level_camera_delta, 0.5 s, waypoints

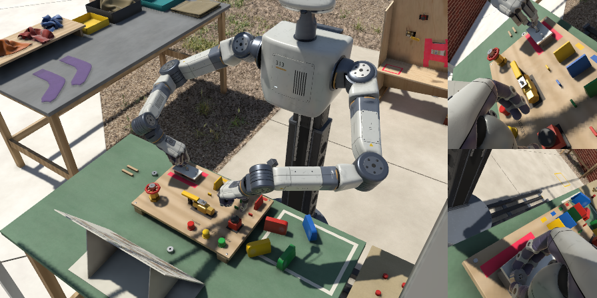R -213 1090 1188, -1 100 0, 99 1 -16, 13, tips 14 33 124, 24 61 125, 6 63 125, -10 40 64, -21 39 58. L 8 1021 898, -1 100 0, 82 1 -57, 41, tips 15 -19 124, 24 -75 126, 7 -74 125, -10 -40 66, -22 -39 60. Base. Camera 2013, -2 65 76, 100 3 0

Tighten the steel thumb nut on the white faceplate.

R500501501499615500487t503521493i499491497m500490496r500500496l501501496 L500500499500500500501t500500500i500500500m500500500r500500500l500500500 B500500500
